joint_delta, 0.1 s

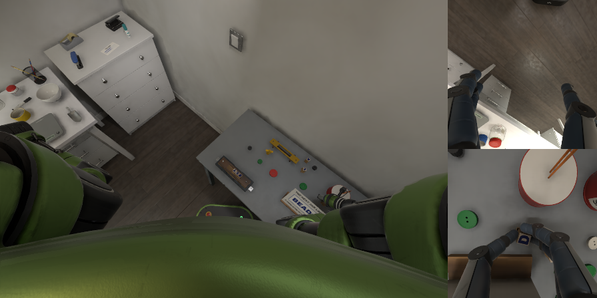R joints 74 -6 81 32 -93 38, 237 -517 69, 14 -20 -97, -52 -85 10, 8, tips 0 -15 145, 12 5 145, -12 16 147. L joints 65 32 64 -38 -110 -74, 251 741 262, 0 0 -100, -100 0 0, 126, tips 0 75 145, 12 -74 147, -12 -74 147. Torso joints 828. Base. Camera 90 6 1029, 39 3 -92, 8 -100 0

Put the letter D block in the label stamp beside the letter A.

R378466559497477541492t500505498i500500500m500492497
